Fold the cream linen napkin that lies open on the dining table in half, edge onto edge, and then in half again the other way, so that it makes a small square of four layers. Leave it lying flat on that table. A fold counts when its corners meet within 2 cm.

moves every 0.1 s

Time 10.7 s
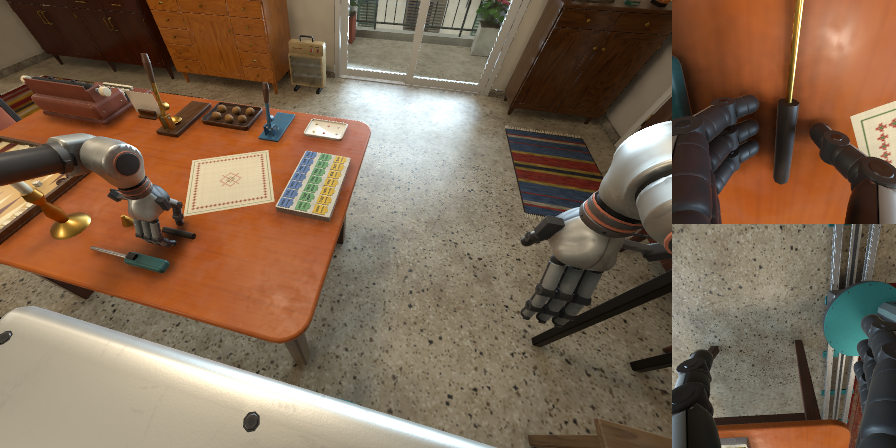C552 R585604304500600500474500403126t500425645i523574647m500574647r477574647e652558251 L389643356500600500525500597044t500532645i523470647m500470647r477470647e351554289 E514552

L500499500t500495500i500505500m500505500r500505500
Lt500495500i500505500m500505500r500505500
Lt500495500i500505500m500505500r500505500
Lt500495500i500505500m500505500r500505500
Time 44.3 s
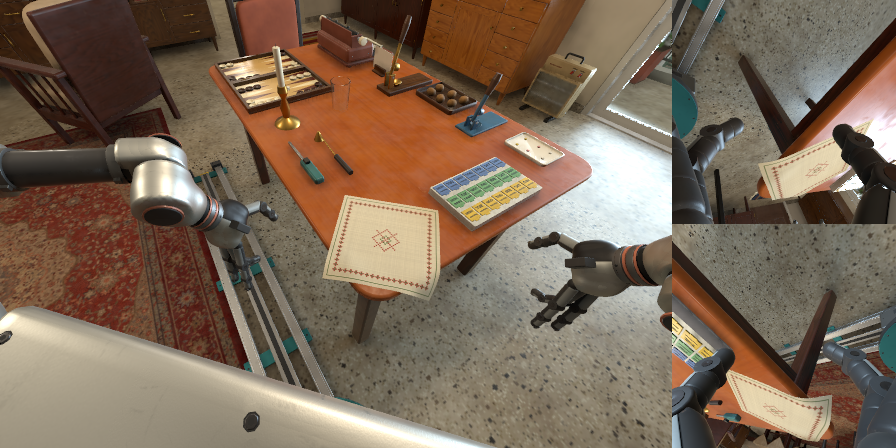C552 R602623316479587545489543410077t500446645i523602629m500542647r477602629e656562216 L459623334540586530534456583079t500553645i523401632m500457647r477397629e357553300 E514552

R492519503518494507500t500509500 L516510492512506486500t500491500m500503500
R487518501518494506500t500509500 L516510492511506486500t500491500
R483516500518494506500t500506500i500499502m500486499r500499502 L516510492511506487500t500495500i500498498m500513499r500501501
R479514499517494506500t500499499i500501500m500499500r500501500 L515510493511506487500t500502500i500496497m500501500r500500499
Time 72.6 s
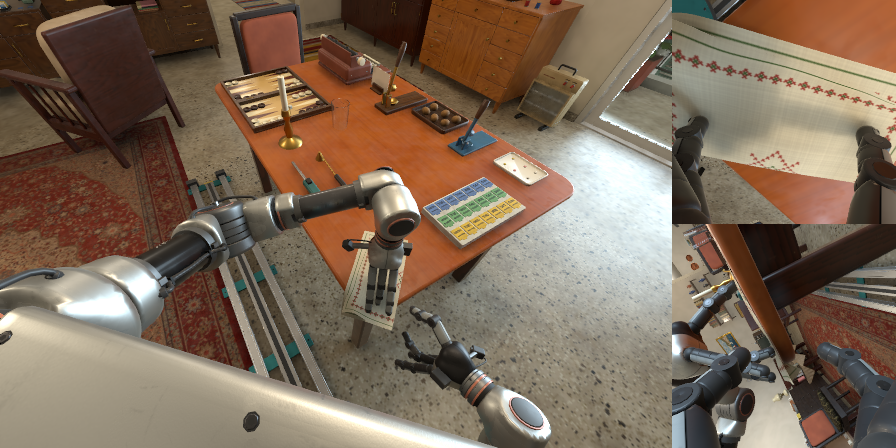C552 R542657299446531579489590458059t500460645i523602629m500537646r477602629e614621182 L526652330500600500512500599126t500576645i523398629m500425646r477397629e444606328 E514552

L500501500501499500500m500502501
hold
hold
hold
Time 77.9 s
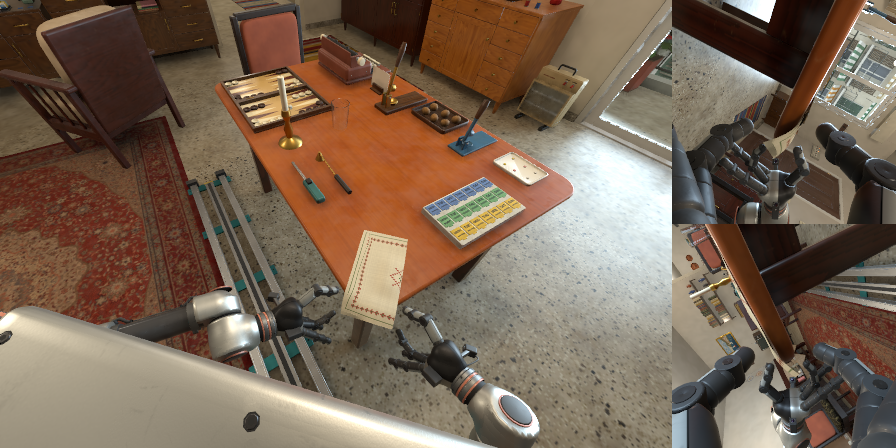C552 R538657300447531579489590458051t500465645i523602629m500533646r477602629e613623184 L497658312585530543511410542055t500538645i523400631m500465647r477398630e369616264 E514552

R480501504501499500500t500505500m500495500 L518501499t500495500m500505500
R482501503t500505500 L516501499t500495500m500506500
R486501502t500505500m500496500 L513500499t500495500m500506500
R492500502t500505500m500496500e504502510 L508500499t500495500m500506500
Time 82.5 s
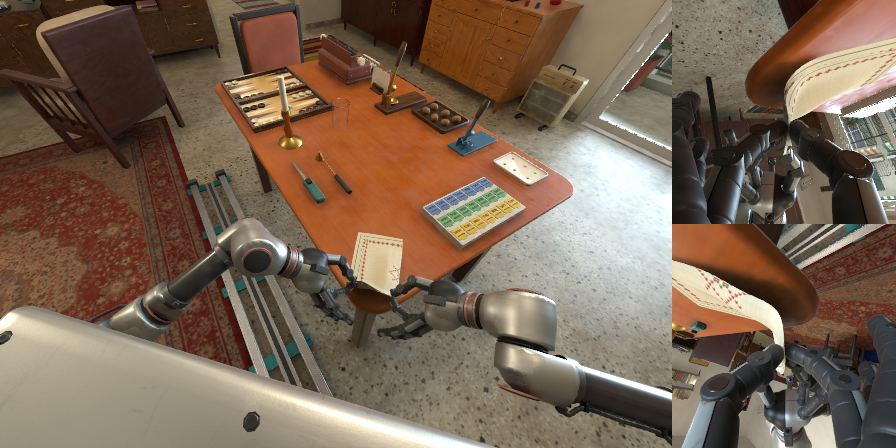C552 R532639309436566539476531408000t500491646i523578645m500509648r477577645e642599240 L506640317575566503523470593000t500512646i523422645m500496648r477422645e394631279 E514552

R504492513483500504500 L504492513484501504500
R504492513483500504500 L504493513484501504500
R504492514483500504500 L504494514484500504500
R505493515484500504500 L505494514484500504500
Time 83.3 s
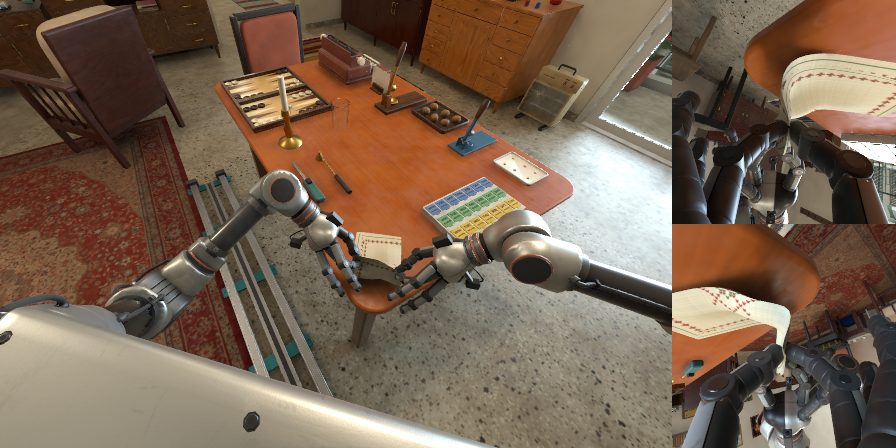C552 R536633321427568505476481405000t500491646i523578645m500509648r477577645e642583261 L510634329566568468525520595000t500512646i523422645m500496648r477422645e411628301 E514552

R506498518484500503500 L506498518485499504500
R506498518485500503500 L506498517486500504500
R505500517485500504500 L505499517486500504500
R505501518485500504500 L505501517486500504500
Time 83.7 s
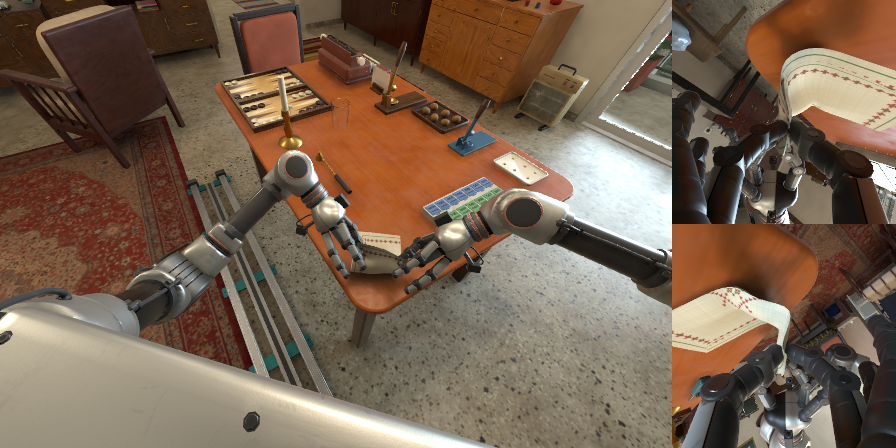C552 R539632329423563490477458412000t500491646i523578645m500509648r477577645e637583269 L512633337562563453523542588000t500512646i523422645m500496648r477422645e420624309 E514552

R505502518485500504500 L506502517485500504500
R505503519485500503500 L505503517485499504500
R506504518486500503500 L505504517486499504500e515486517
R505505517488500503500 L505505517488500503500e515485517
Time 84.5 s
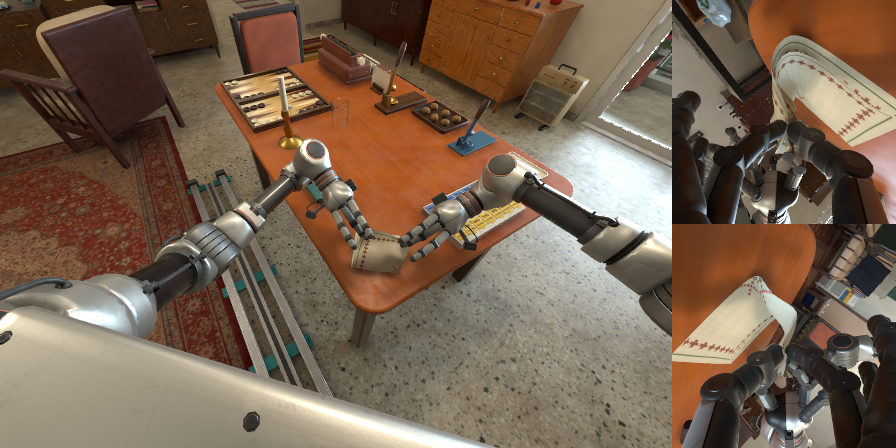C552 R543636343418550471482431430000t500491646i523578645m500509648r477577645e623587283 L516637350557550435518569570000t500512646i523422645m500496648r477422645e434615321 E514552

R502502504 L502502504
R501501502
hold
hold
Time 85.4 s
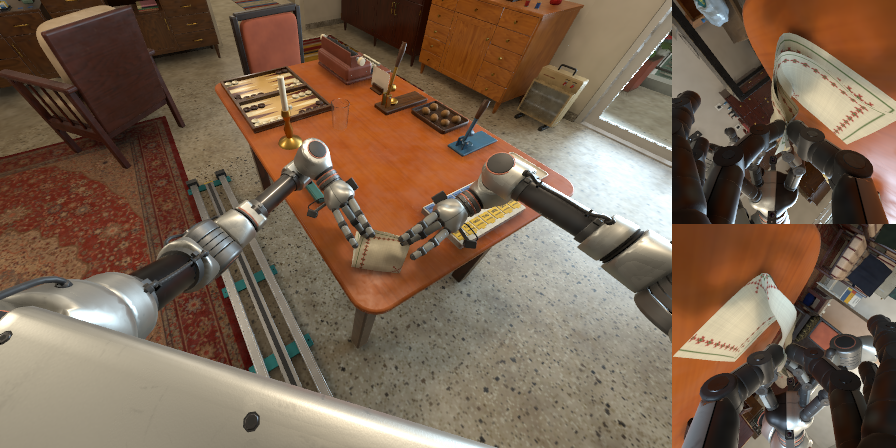C552 R543636344419551471482431430000t500491646i523578645m500509648r477577645e622587283 L517637351557551436518569570000t500511646i523422645m500496648r477422645e435615322 E514552

hold
hold
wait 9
R500501502 L500501502
R500503505 L499503504
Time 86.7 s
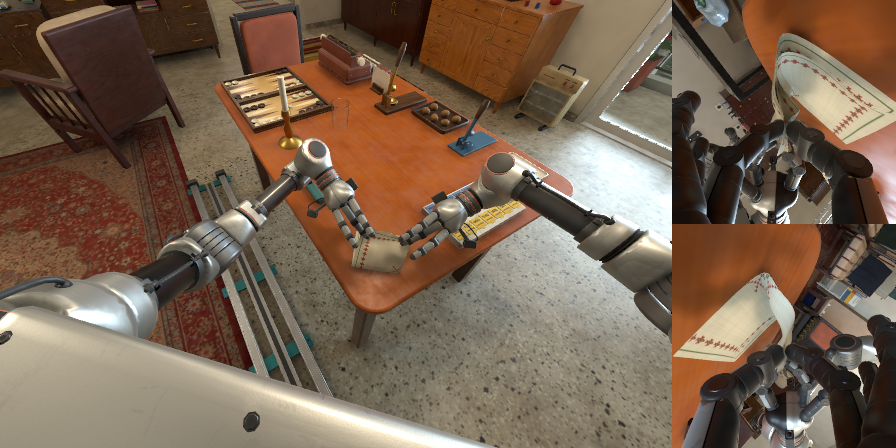C552 R543636344419551471482431430000t500491646i523578645m500509648r477577645e622587284 L517637351557551436518569570000t500511646i523422645m500496648r477422645e435615322 E514552

R500505509 L499505507
R500507512 L500507509
R500509514 L500508510
R499509514 L500508511500500500500
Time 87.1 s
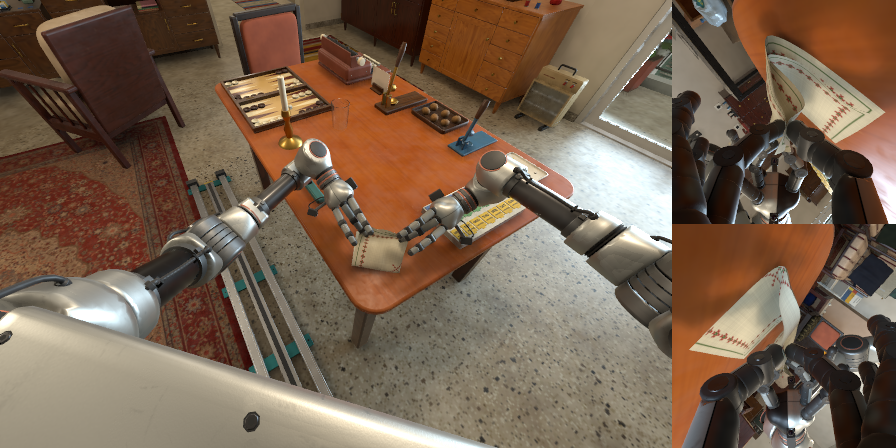C552 R543639349419550471482431430000t500491646i523578645m500509648r477577645e617589287 L517640355557551436518569570000t500511646i523422645m500496648r477422645e437613324 E514552

R499509513 L499509511
R500510512m500475487 L499510509
R499511511e485500511 L499510509
R499512510 L499511508
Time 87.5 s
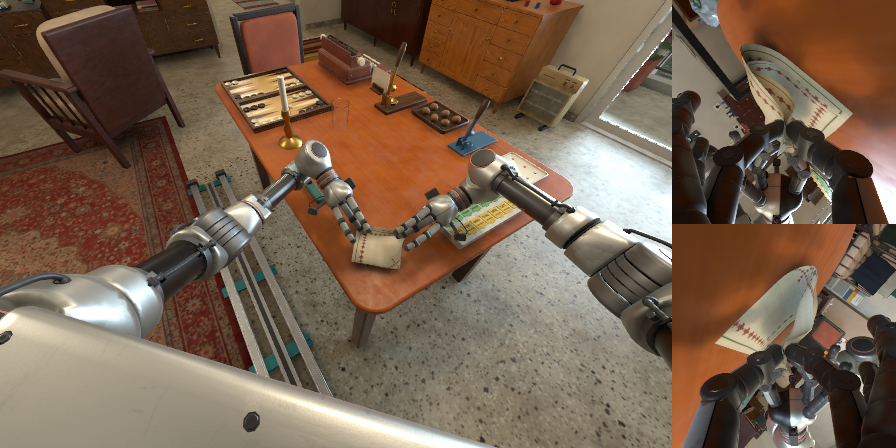C552 R543644354418550471482431430000t500491646i523578645m500509648r477577645e610590292 L516644359557550435518569570000t500511646i523422645m500496648r477422645e440610326 E514552

R499511510 L499510507
R499510508 L499508505
R499507504 L499506503
R499505502 L500505501
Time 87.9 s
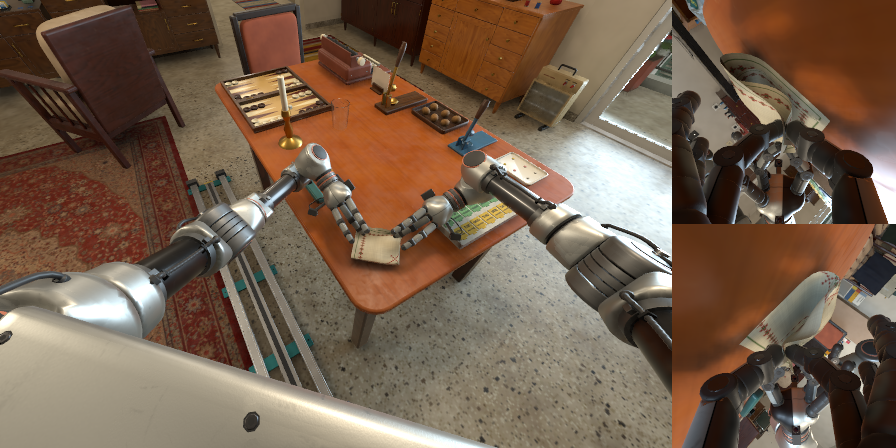C552 R542648358418550471482431430000t500491646i523578645m500509649r477577645e604591295 L516648361557550435518569570000t500511646i523422645m500496648r477422645e443608327 E514552

hold
hold
hold
R501498500t500514493i500502499m500478489r500503499 L500498500t500487494i500498499m500521488r500498499
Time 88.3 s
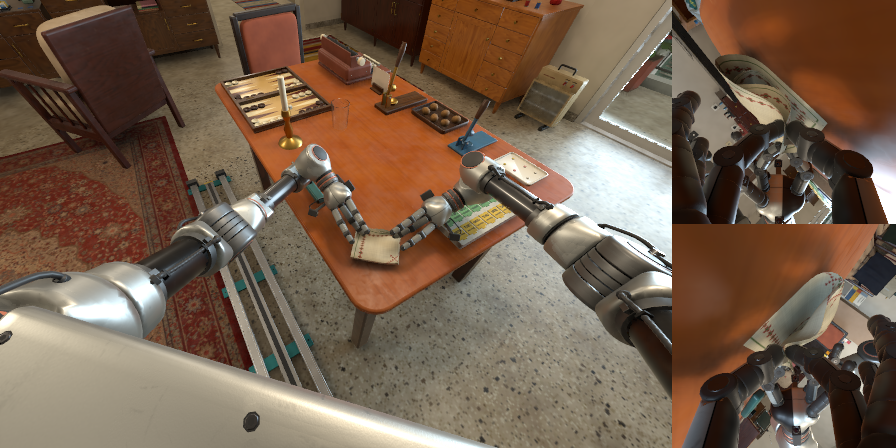C552 R542648358419551471482431430000t500491646i523578645m500509649r477577645e604591295 L516649362557551436518569570000t500511646i523422645m500496648r477422645e443608327 E514552

R501497500t500504496i500512494m500491494r500511494 L500496500t500496497i500489494m500507494r500488494
R500497500t500492498i500514492m500505497r500516491 Lt500506499i500483490m500491498r500482489
Rt500488499i500518489m500510498r500518489 L499499500t500510499i500481488m500486498r500484489
R503499499t500487500i500514490m500512500r500516489 L496499501t500511500i500484489m500485499r500489492
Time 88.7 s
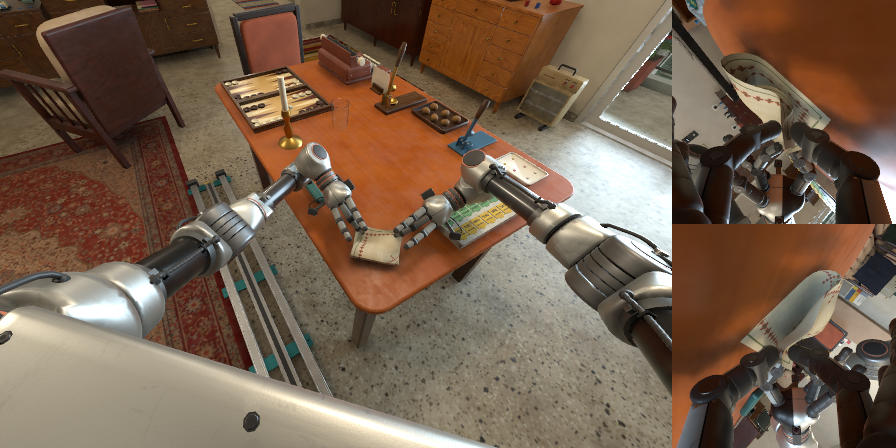C552 R542647358419551471482431430011t500485645i523595636m500514646r477595636e604590295 L516648362557551436518569570011t500516645i523405635m500487646r477406636e442608327 E514552

R507498498t500491500i500511491m500509501r500511492 L493498502t500507500m500490500r500490492
R513496497t500496500m500503500 L487496504i500495496m500496500
R518493495t500499500 L482493505
R518488495i500502498 L483488505
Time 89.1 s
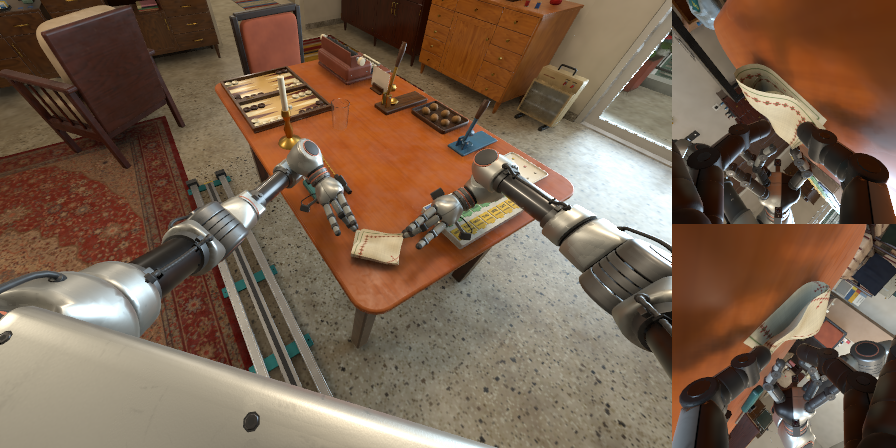C552 R549645356419551472482431430022t500479645i523598633m500519646r477601630e609590293 L509645363557551436518569570023t500521645i523397629m500481646r477398629e438608327 E514552

R514484496e515490496 L486484503
R509483498 L491483502
R505486498i500502498 L495486501
R502490499 L497490501
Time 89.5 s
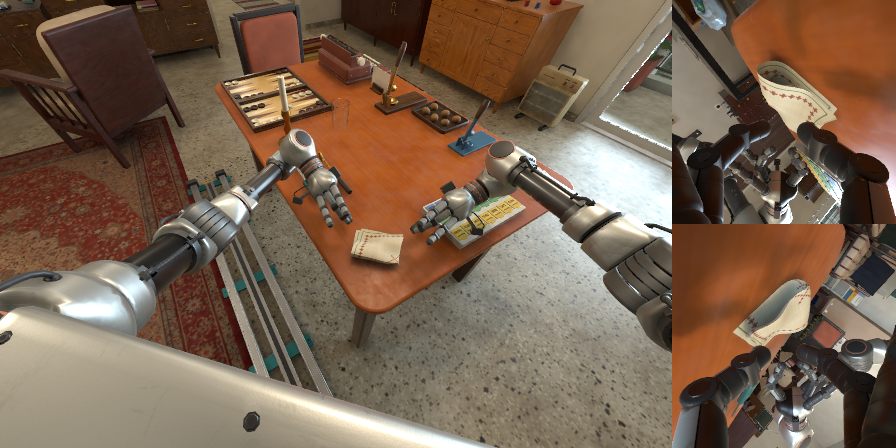C552 R552638355419551472482431430022t500479645i523596635m500519646r477601630e614586291 L506638364557551436518569570023t500521645i523397629m500481646r477398629e434607328 E514552

R502494500 L499494500
Ri500504497
L500500500
hold
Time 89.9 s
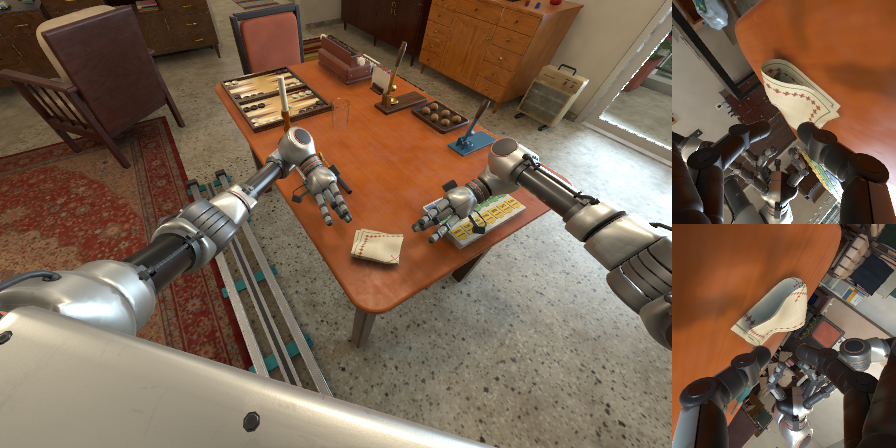C552 R552637355419551472482431430022t500479645i523598633m500519646r477601630e615585291 L506637364557551436518569570023t500521645i523397629m500481646r477398629e434606328 E514552

Ri500504496
R499500500t500497500i500504496m500504500 Lt500504500m500496500
R498499499501498498500t500491500m500509500 L502499499501501501500t500509500m500491500
R495499497502496495500t500486500m500514500 L504498497504502503500t500514500m500486500
R491498495505494491500t500486500m500514500 L508497493508504506500t500518500m500483500
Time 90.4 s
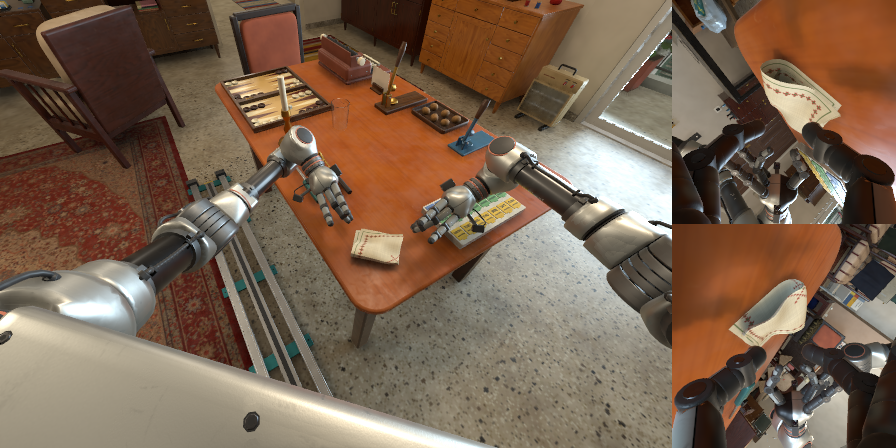C552 R551637355421554470482433428035t500473645i523599633m500526646r477601630e615585291 L506637364555553436518567572037t500528645i523397629m500473646r477398629e434606328 E514552

R487497493507492488500 L512496490511506508500t500516500m500485500e497494504
R485496492507490487500r500502498 L514495488513507509500e498492506
R484497492507490486500 L513496488513507509500
R485499493507490486500 L513498489512507509500
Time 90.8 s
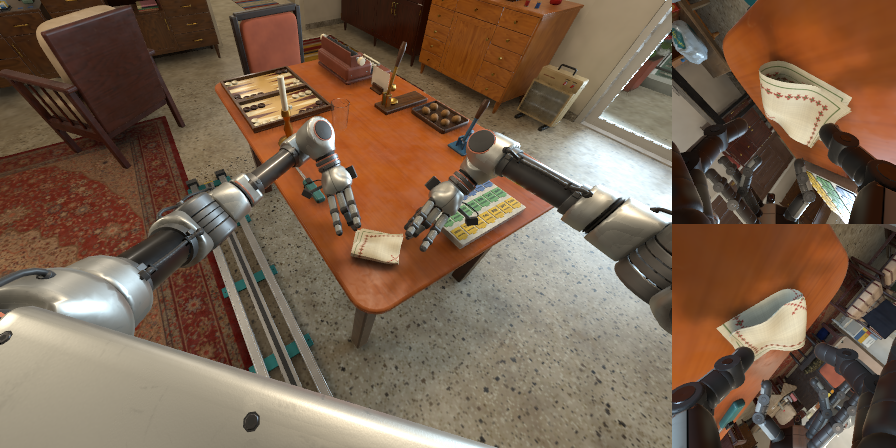C552 R545636351438571467480445419054t500464645i523599633m500535646r477601631e615579293 L512636359541571443517555581065t500542645i523397629m500459646r477398629e433603330 E514552

R486502493507490486500e493486509 L513500489512507509500
R488507494507490486500e491488509 L511505490512507509500
R490511495507491488500e490493509 L509510493511506508500
R494514497504494493500 L506514495507504504500
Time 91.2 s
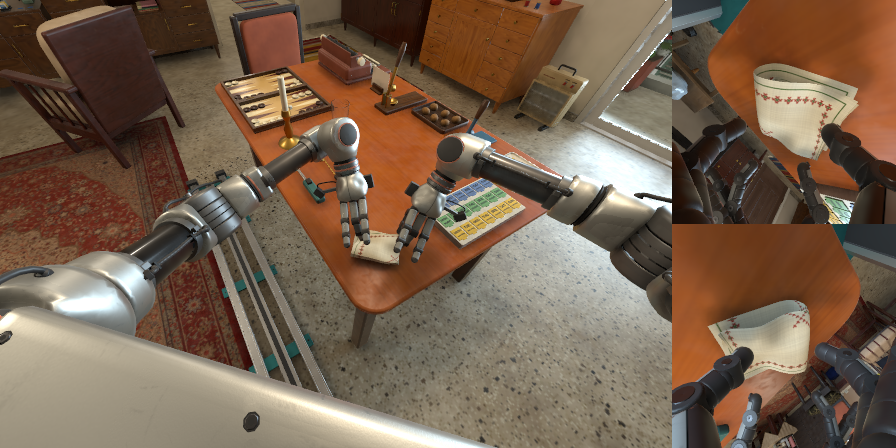C552 R541639349459585468483458411054t500463645i523599633m500535646r477601631e611575297 L516639355525585454519542589067t500543645i523397629m500459646r477398629e436601332 E514552

R498514499 L503515497
R499512499500500499500 L501512499500500500500
R500508499 L500508500
R500508500 L500508500
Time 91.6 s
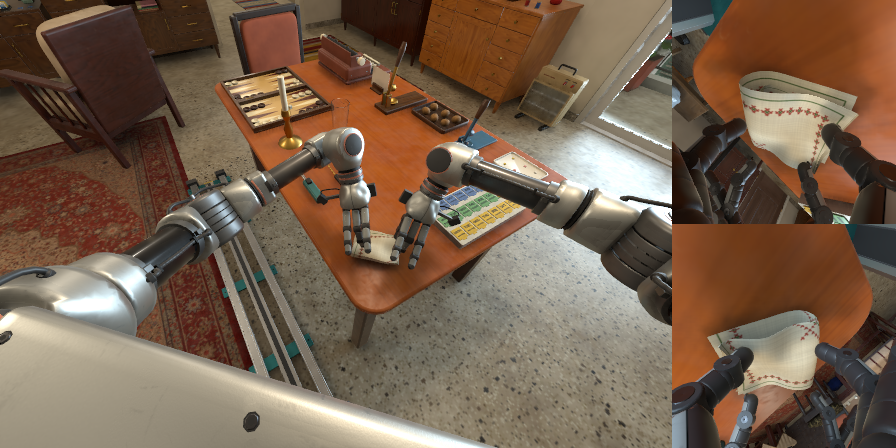C552 R540644348462586468484459410054t500463645i523599633m500536646r477601631e610577297 L517644354524586455520541589067t500543645i523397629m500459646r477398629e437602331 E514552

R500509500 L500509500
R500508500501500500500 L500508500501500500500
R500506500503500500500 L500506500503500500500
R500504498507500499500 L499505498507500499500
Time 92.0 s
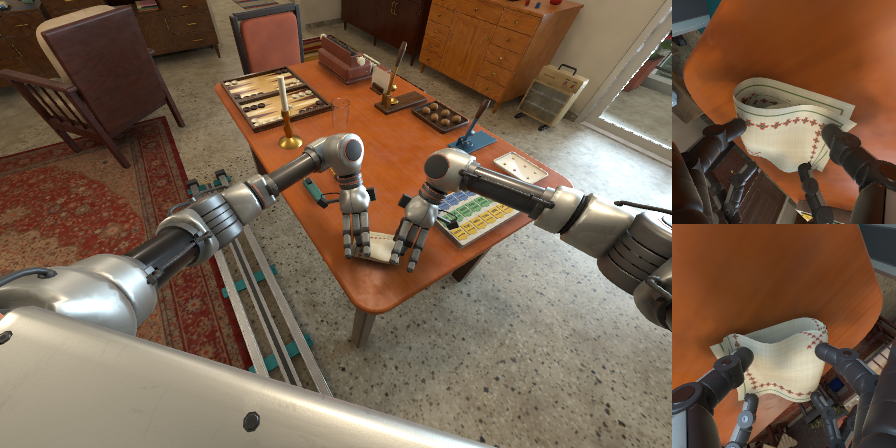C552 R540648348462587469484461409054t500463645i523599633m500536646r477601631e610579296 L517647354524587457520539590067t500543645i523397629m500459646r477398629e436603330 E514552

R500504497511500498500 L499504496511500497500
R499504496514500497500 L499505496514500497500
R499505496516500497500 L499506497516500497500
R500505497516500498500e517499488 L499506497515499496500
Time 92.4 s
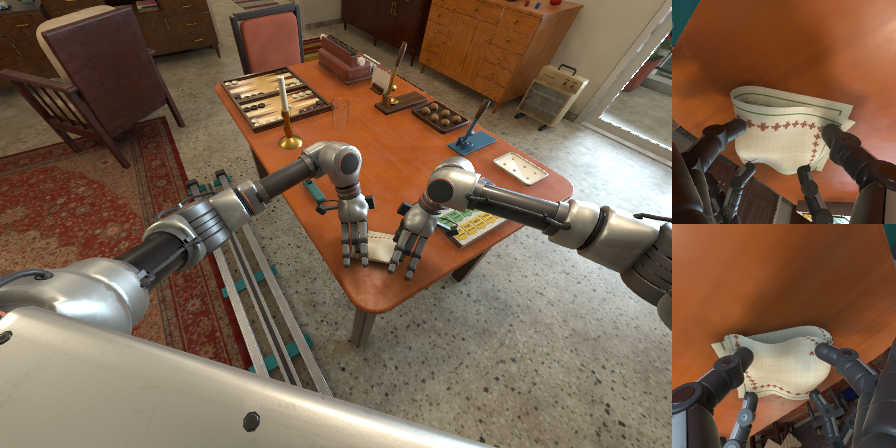C552 R540650347465593488483481403054t500463645i523599633m500536646r477601631e617579292 L517650353528593476521519596067t500543645i523397629m500459646r477398629e428606328 E514552

R500505497514500498500 L499505497513500496500
R499504498511500498500 L499504498511500497500
R500503499508500499500 L500503499508500498500
hold
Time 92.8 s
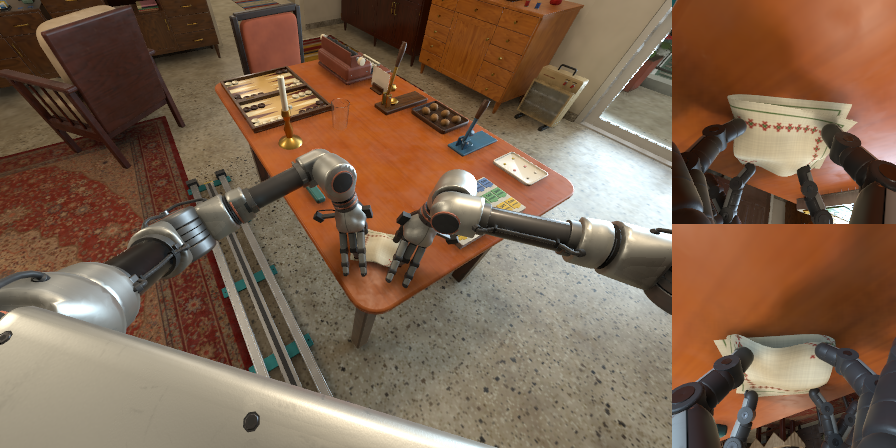C552 R540651347468595504483498402054t500463645i523599633m500536646r477601631e621580288 L517651353532594492521501598067t500543645i523397629m500459646r477398629e422608326 E514552

R500500500 L500501500500500500500
hold
hold
hold
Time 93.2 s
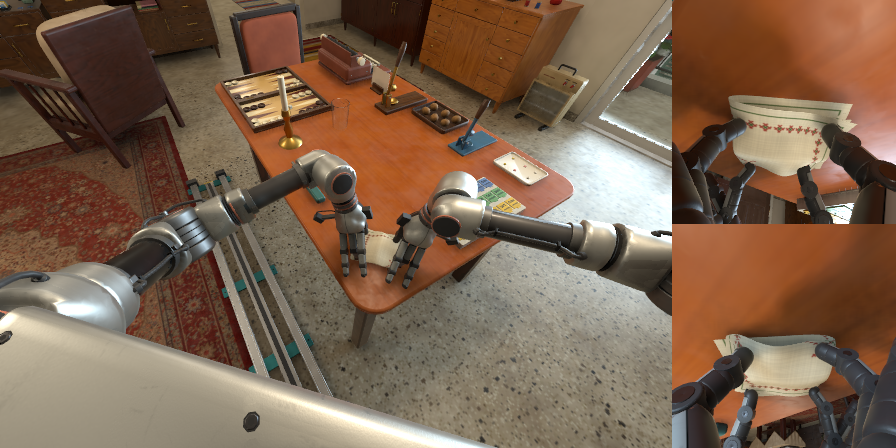C552 R540652347468595505483499402054t500463645i523599633m500536646r477601631e622580288 L517651352532594492521501598067t500543645i523397629m500459646r477398629e422608325 E514552

R500499500499500500500 L500499500499500501500
R500497500498500500500 L500497501498500501500
R501494501496500501500 L500494501496500501500
R501487501494500501500 L500487501495500501500
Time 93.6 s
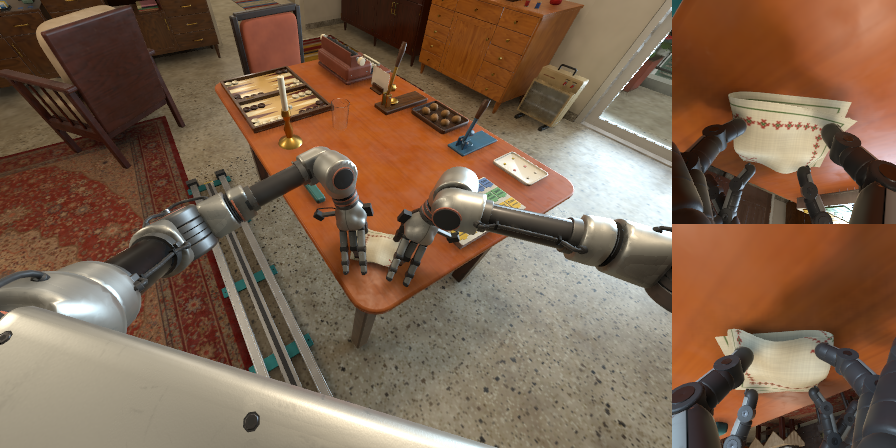C552 R540649347467594500483494402054t500463645i523599633m500536646r477601631e621579288 L517649353531594488521506598067t500543645i523397629m500459646r477398629e423607326 E514552

R500480501494500501500 L501479501494500501500
R500474501 L500473501
R501471500499500500500 L499470501
R508472497 L492472502
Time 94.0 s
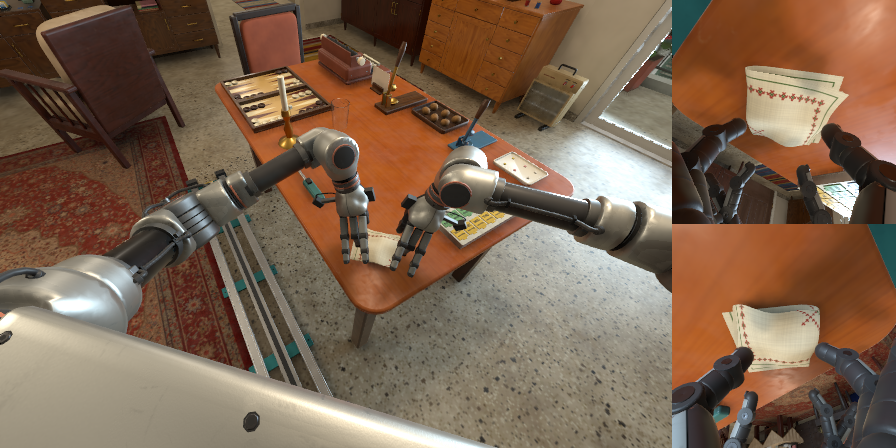C552 R540638347466594497483491402054t500463645i523599633m500536646r477601631e621574290 L516638353530594484521510597067t500543645i523397629m500459646r477398629e425603330 E514552

R516475496 L484475504e490493503
R521482495 L479482505
R522488495e515488489 L478489506
R514495496e509493493 L486495504
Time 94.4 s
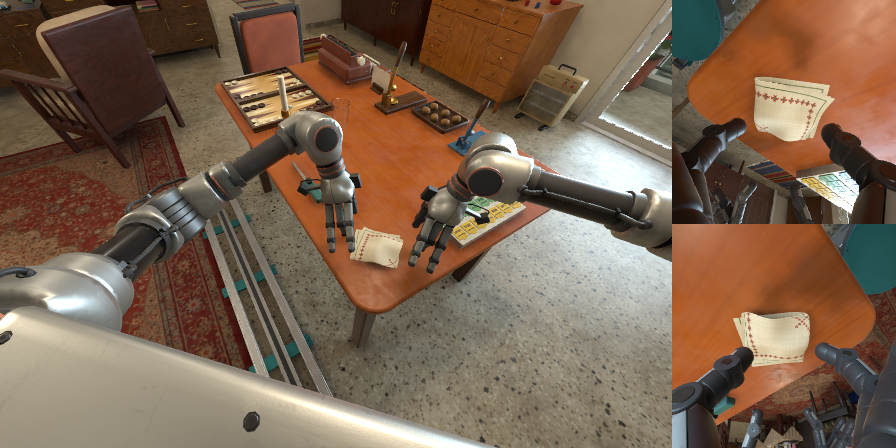C552 R549630345466594497482491402054t500463645i523599633m500536646r477601631e628568286 L507630355530594484521510597067t500543645i523397629m500459646r477398629e419600330 E514552

hold
hold
hold
R497502500502500500500t500503500m500498500r500502498 L502501500499500501500
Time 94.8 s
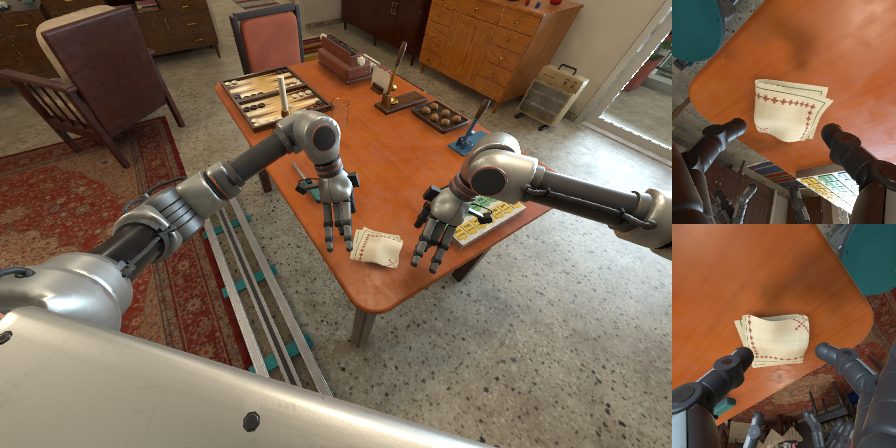C552 R549631345466594497483491402054t500463645i523599633m500536646r477601631e629568285 L507630355530594483521510597067t500543645i523397629m500459646r477398629e418600330 E514552

R494504499504500499500t500508500m500492500 L505502501497500501500
R490507499508500498500t500512500m500488500 L509504502494500501500
R485510499512499498500t500512500m500488500 L512505503492500502500
R484512497514499498500t500504499i500504497m500494499r500502498 L514506504492500502500
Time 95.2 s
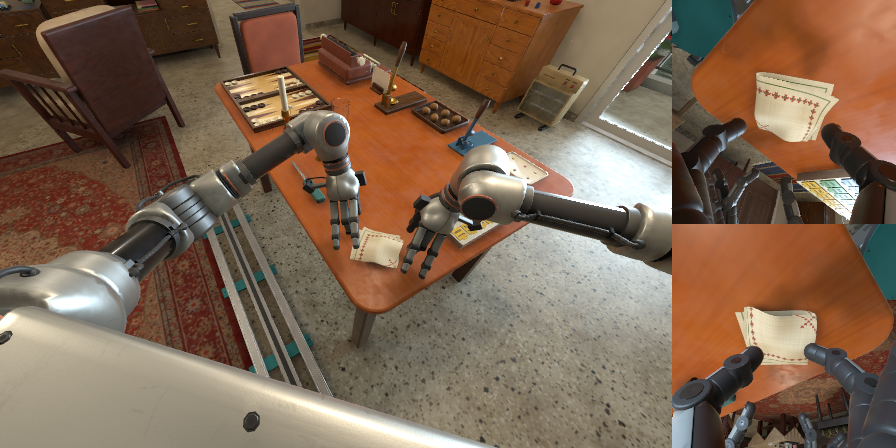C552 R544634344469595510484505401033t500474645i523599633m500524646r477600631e629570284 L511632356528593474521520596067t500543645i523397629m500459646r477398629e424600332 E514552

R484513497514499498500t500515495i500501499m500479493r500499500 L514508504492500502500
R486515498514499498500t500503500i500504497m500498500r500502498 L512510503491500502500
R489518498513499498500t500511497i500501499m500486496r500501499 L511511503492500502500
R492519498510499499500t500497502i500502498m500508504r500505496 L509513502494500502500
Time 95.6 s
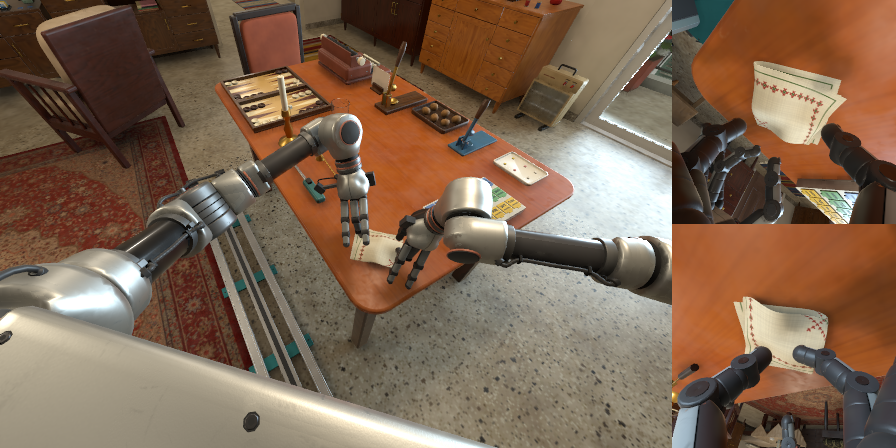C552 R539641344472592528485524404014t500481643i523601631m500513643r477598633e628578283 L517637357525589463520533592067t500543645i523397629m500459646r477398629e434599333 E514552

R495519499507499499500i500501499 L506513501496500501500
R497514500504500500500i500503497 L503510501
R499510499m500504501r500503497 L501507501
R500508500 L500506500
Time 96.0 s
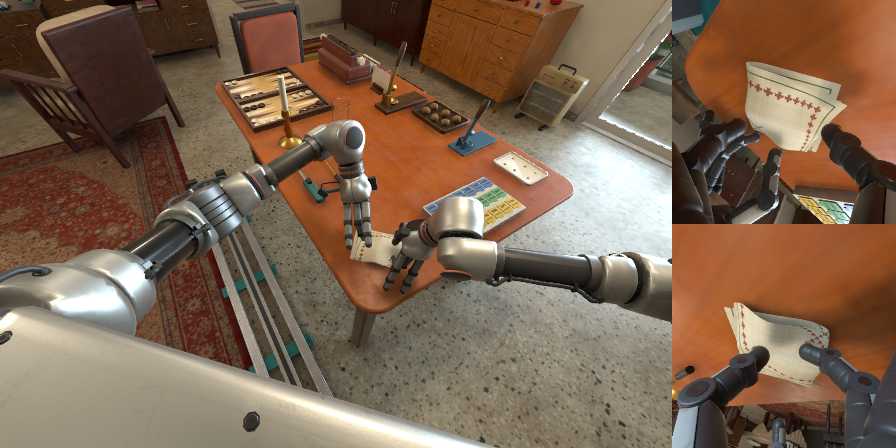C552 R538647344472590532486529405026t500478645i523601631m500521647r477601631e627583281 L518641358524588460520536591067t500543645i523397629m500459646r477398629e437600333 E514552

R501509500 L500507499
R501509500499500500500i500502498r500503497 L500507500
R500509500498500500500i500502498 L500507501
R501510501494500501500 L500507501
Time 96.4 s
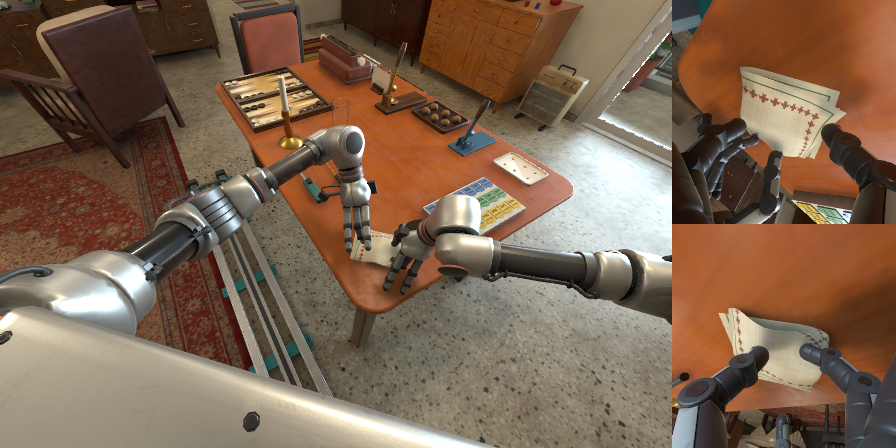C552 R538649344472592527486524404026t500477645i523602630m500522647r477600632e626583282 L518644358525589460520535591067t500543645i523397629m500459646r477398629e437601332 E514552

R501510502489500502500 L500507500
R501507502487500502500i500504496 L500506500
R501503502488500502500 L500505500
R501502502491500502500i500502498 L501505500
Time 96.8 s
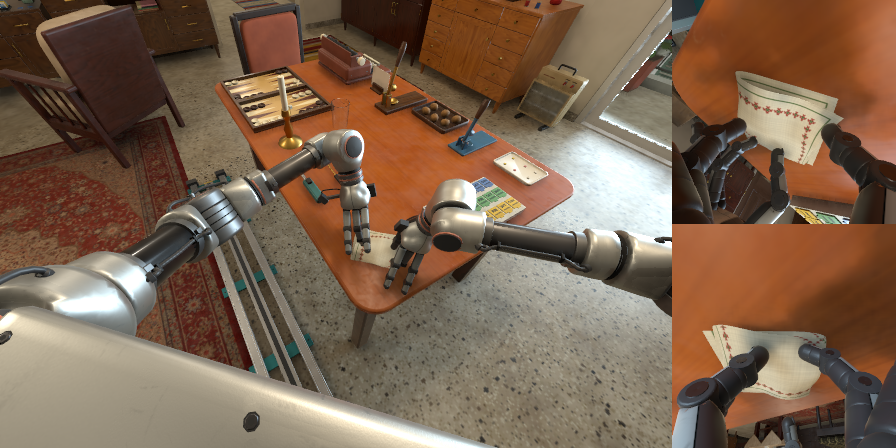C552 R538651344469595509485504401025t500477645i523603629m500521646r477600631e623580286 L518646358524589460520535591067t500543645i523397629m500459646r477398629e437602332 E514552

R500501501494500501500 L501505500
L500504500
Ri500501499 L499503500
L500503500
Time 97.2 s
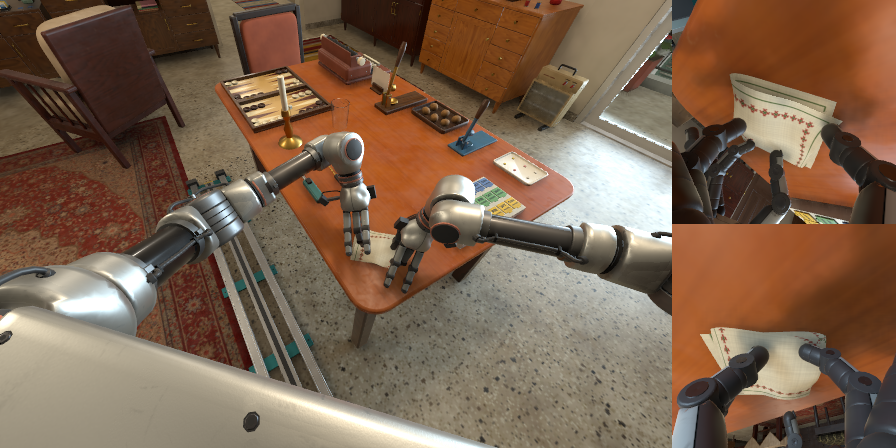C552 R538652344468595506485501401026t500477645i523602630m500521646r477600631e622580288 L518648358525589461520535591067t500543645i523397629m500459646r477398629e437602331 E514552

Rm500502500 L500504500
R500501501
Rm500501500
L499503499499500501500t500502501
Lt500503501
hold
R500501500501500500500
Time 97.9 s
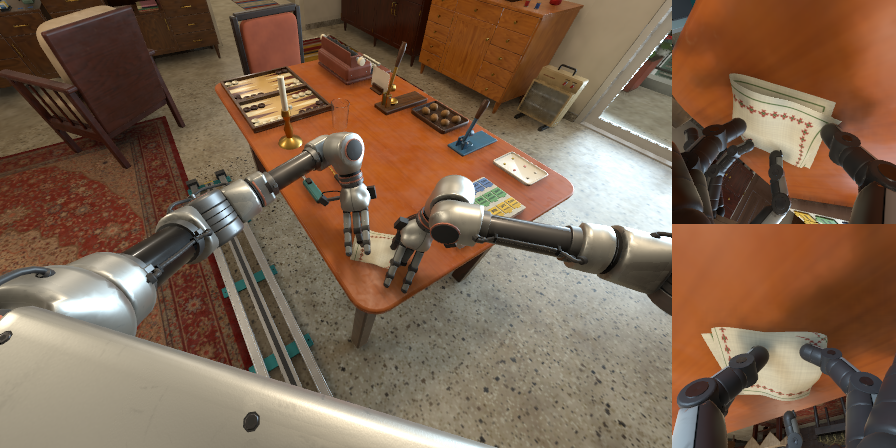C552 R538652345468595506485501401026t500477645i523602630m500522646r477600631e622580288 L518648358525589461520534592066t500543645i523397629m500459646r477398629e437602331 E514552

R500502500m500500501 L500503500
R500502500501500500500 Lt500503500
L499503500
Rm500501501 L498503500
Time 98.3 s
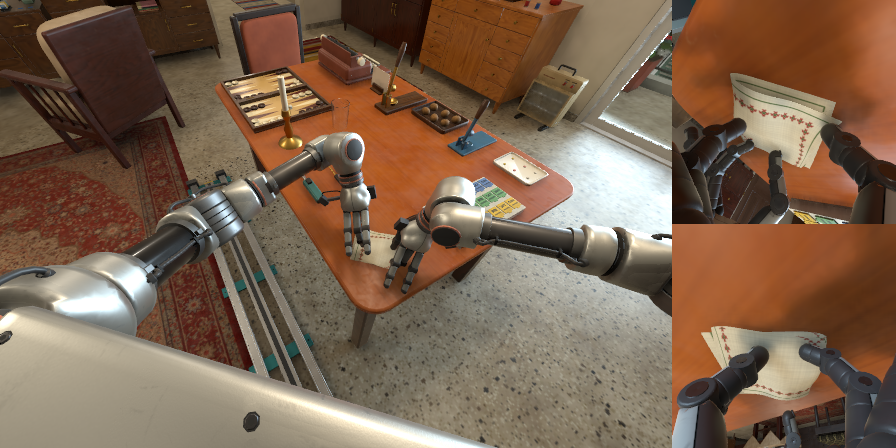C552 R538652344468595507485502401026t500477645i523602630m500521646r477600631e622580288 L518648358524589461520534592067t500543645i523397629m500459646r477398629e437602332 E514552

L496503500t500504500
L495503501
L494503501
L494503501
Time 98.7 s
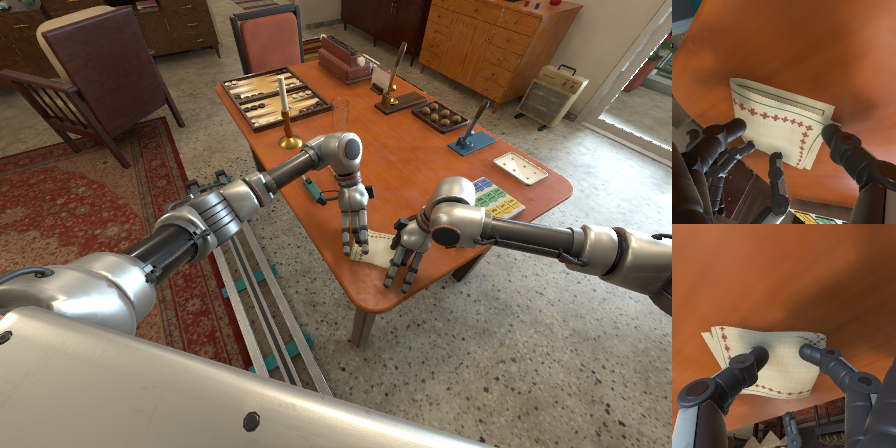C552 R538652344468595507485502401026t500477645i523602630m500521646r477600631e622580288 L516648358525589461520534592067t500543645i523397629m500459646r477398629e436602332 E514552

Rm500502501 L494503500t500503501
L494503499t500503501
L495503498
R500502501 L497503498
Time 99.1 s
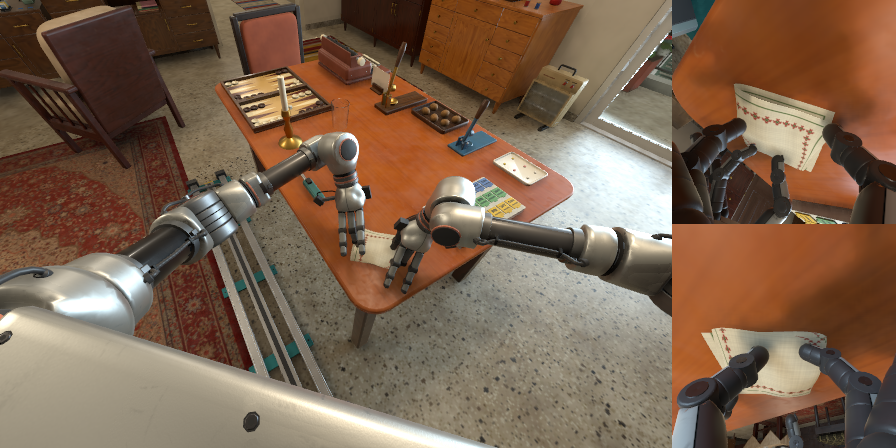C552 R538652344468595507485502401026t500477645i523602630m500521646r477600631e622580288 L515648358525589461520534592069t500545645i523397629m500459646r477398629e434603331 E514552

L498503497
Lt500501500
Rm500502501
Lt500499500
Lt500498500
hold
L499500499t500497500
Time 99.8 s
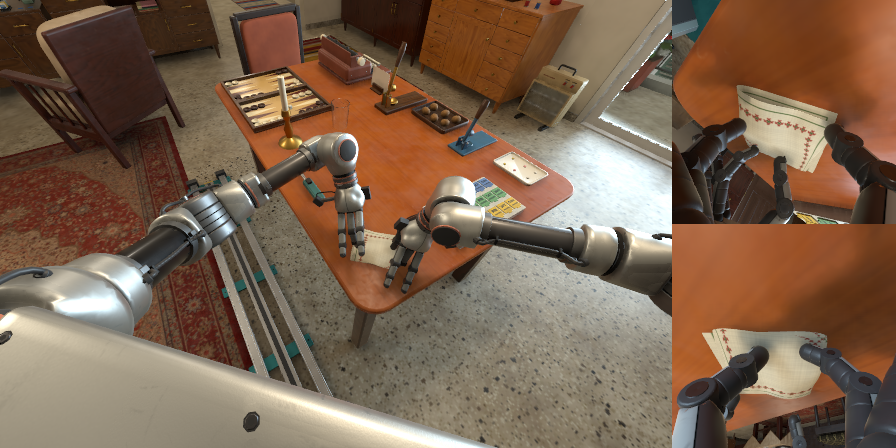C552 R538651344468595507485502401026t500477645i523602630m500522647r477600631e622580288 L514648357525589462520534592070t500546645i523397629m500459646r477398629e433603331 E514552

L499496499
R500499500 L500491500
R500495500 L500486501
R500488501 L498482501
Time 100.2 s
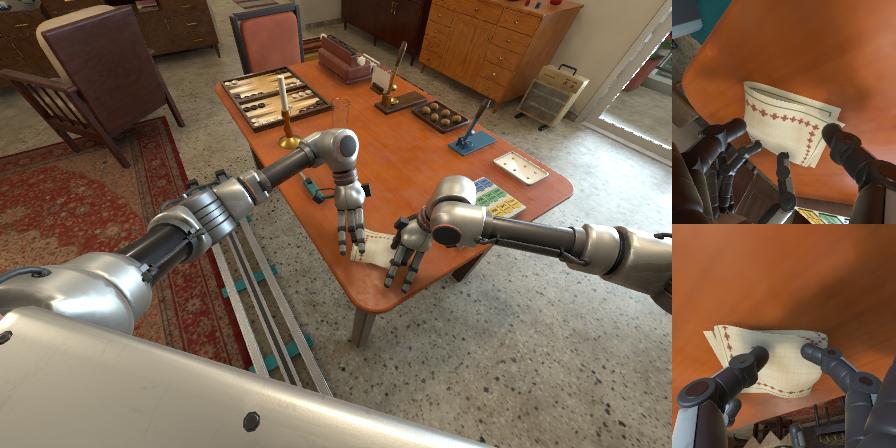C552 R538651344468595507485502401028t500477645i523602630m500523647r477600631e622579287 L514644357524589461520535591068t500544645i523397629m500459646r477398629e433601331 E514552

R501482500m500499499 L496481501
R503478498e506485500 L493481502
R507476498 L490482503
R512478497 L488485503
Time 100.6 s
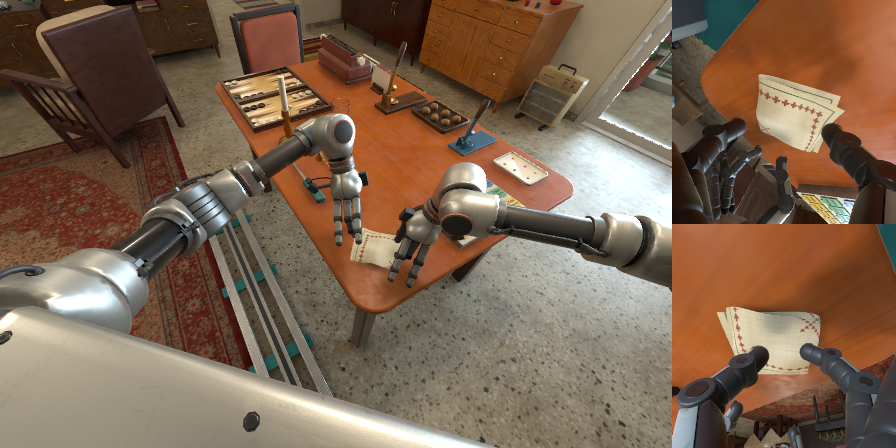C552 R540641344468595507485503401027t500477645i523602630m500522646r477600631e625574287 L511635358524589461520535591067t500544645i523397629m500459646r477398629e430598333 E514552

R516480497 L488488503e488490504
R516485496 L489492503e488490504
R513490497 L491495502
R507495498 L494498502
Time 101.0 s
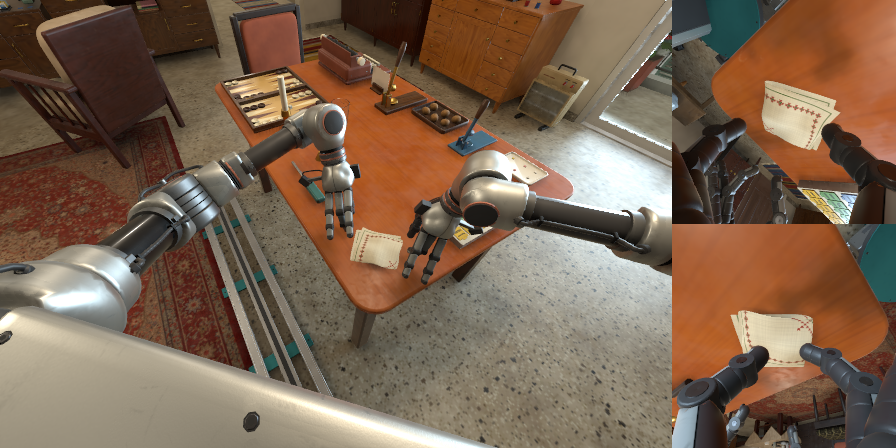C552 R546634342468595507485503401026t500477645i523602630m500522646r477600631e630570283 L506631359524589461520535591067t500544645i523397629m500459646r477398629e426595334 E514552

hold
L500500500
hold
hold
hold
